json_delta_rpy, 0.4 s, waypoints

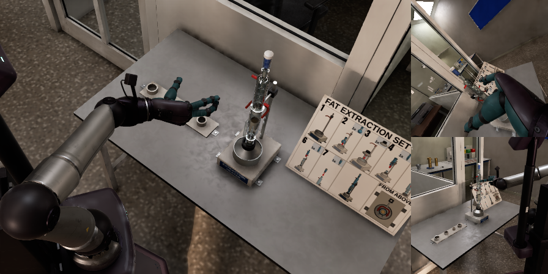R 410 230 455, 77 60 -21, 61 -79 -1, 96, tips 15 -12 123, 24 106 124, 6 106 125, -10 40 66, -22 40 59. Camera 186 -461 1313, 20 53 -83, 95 -30 3

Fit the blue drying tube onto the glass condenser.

{"done": true}
